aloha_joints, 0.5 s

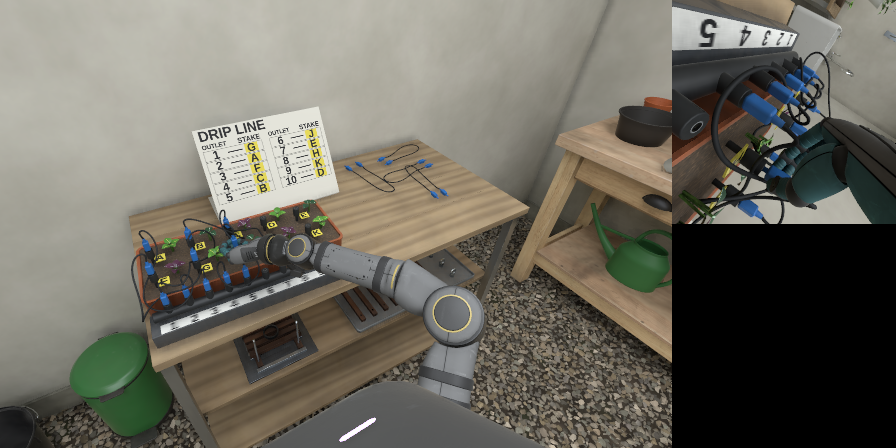R joints 54 57 82 94 -4 10 -136, 651 116 974, 95 8 -30, -10 99 -3, 7, tips 10 30 104, 15 49 104, 3 49 105. Torso joints 417. Base. Camera -21 153 1544, 71 -32 -63, -40 -91 0
[0.941, 0.998, 1.428, 1.643, -0.076, 0.175, -2.368, 0.08, 0.010, 0.030, 0.104, 0.015, 0.049, 0.104, 0.003, 0.049, 0.105, 0.417, 0.000, 0.000, 0.000]

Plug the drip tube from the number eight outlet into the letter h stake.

[0.938, 1.014, 1.419, 1.653, -0.083, 0.166, -2.374, 0.00, 0.018, 0.057, 0.091, 0.017, 0.034, 0.098, 0.004, 0.038, 0.099, 0.416, 0.000, 0.000, 0.000]
